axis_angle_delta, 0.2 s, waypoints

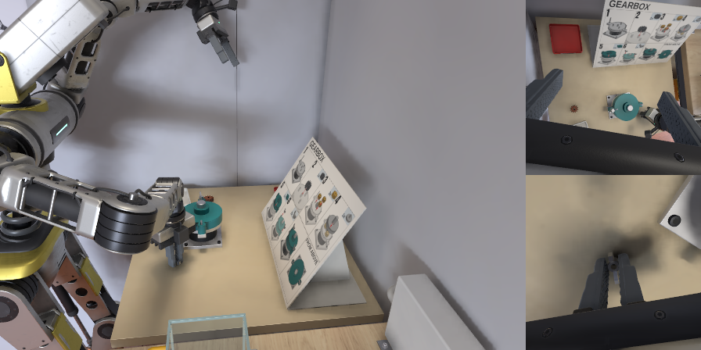R 354 -76 15, 0 0 -100, 74 67 0, 13. L 519 241 475, 45 -36 -81, -32 -92 24, 110. Base. Camera 455 -898 655, 13 89 -43, 99 -14 3

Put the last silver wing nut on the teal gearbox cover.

right position: 0.0 0.0 1.7; gripper: 0.0
left position: 0.0 0.0 0.0
base: 0.0 0.0 0.0
